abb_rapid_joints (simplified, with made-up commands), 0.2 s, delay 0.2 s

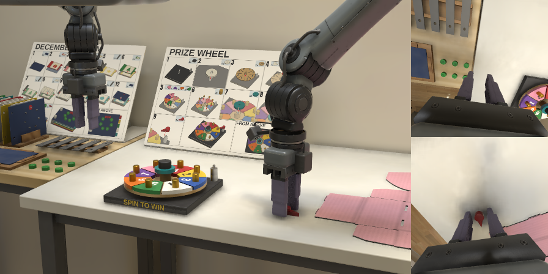R joints 78 49 -135 118 -42 -30 -106, 264 -266 14, 0 0 -100, 97 -25 0, 35. L joints 90 51 -123 115 -60 -13 -31, 379 270 112, 0 0 -100, -2 -100 0, 29. Torso joints 597. Base. Camera -765 -542 421, 89 39 -24, 40 -92 -1
T_ROB_R: MoveAbsJ [77.9,49.2,-135.2,118.4,-42.0,-30.2,-106.4], v10, fine, tool0;
T_ROB_R: g_MoveTo 34.6;
T_ROB_L: MoveAbsJ [89.9,50.8,-122.7,114.6,-59.7,-13.1,-30.7], v10, fine, tool0;
T_ROB_L: g_MoveTo 28.6;
Set_torso [597.3];
Set_base [0.0,0.0,0.0];

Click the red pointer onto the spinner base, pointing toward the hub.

T_ROB_R: MoveAbsJ [77.8,49.3,-135.1,118.4,-42.1,-30.2,-106.4], v10, fine, tool0;
T_ROB_R: g_MoveTo 0.0;
Set_base [-0.1,0.0,0.0];
